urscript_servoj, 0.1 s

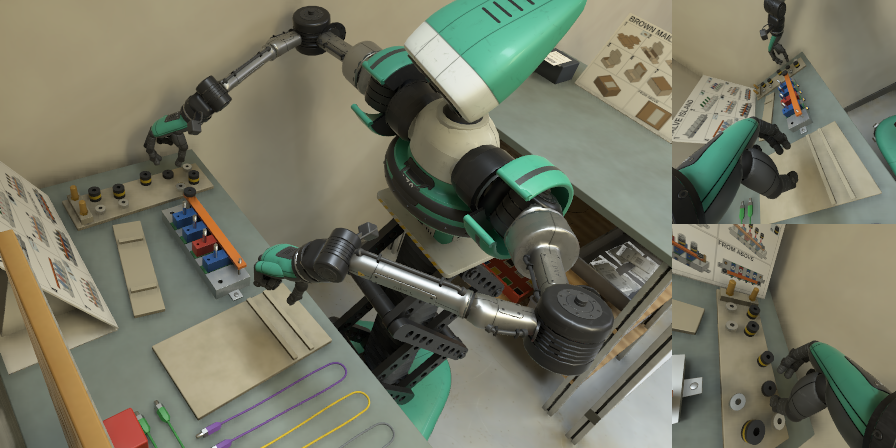R joints 100 88 -105 114 50 -64 72, 480 -440 915, 0 0 -100, 83 -56 0, 33, tips 15 23 125, 23 71 126, 6 71 126, -10 40 66, -21 39 60. L joints 116 57 -107 114 114 -49 -25, 446 92 1012, 1 -1 -100, -28 96 -1, 34, tips 15 -23 124, 23 -71 125, 6 -71 125, -10 -40 66, -21 -39 60. Torso joints 259. Base. Camera 800 638 1801, -46 -57 -68, -85 50 16
servoj([1.7405, 1.5285, -1.8340, 1.9847, 0.8656, -1.1129, 1.2605]) # right
rq_move(166) # right
set_thumb([0.015, 0.023, 0.125]) # right
set_index([0.023, 0.071, 0.126]) # right
set_middle([0.006, 0.071, 0.126]) # right
set_ring([-0.010, 0.040, 0.066]) # right
set_little([-0.021, 0.039, 0.060]) # right
servoj([2.0187, 0.9935, -1.8747, 1.9907, 1.9811, -0.8619, -0.4308]) # left
rq_move(166) # left
set_thumb([0.015, -0.023, 0.124]) # left
set_index([0.023, -0.071, 0.125]) # left
set_middle([0.006, -0.071, 0.125]) # left
set_ring([-0.010, -0.040, 0.066]) # left
set_little([-0.021, -0.039, 0.060]) # left
set_torso([0.259])
set_base([0.000, 0.000, 0.0000])

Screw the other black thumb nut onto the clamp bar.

servoj([1.7305, 1.5201, -1.8399, 1.9769, 0.8550, -1.1014, 1.2714]) # right
rq_move(167) # right
set_index([0.024, 0.071, 0.126]) # right
set_ring([-0.010, 0.040, 0.065]) # right
servoj([2.0182, 0.9931, -1.8746, 1.9898, 1.9818, -0.8620, -0.4316]) # left
set_thumb([0.015, -0.022, 0.124]) # left
set_little([-0.022, -0.039, 0.059]) # left
set_base([0.000, 0.000, -0.0002])
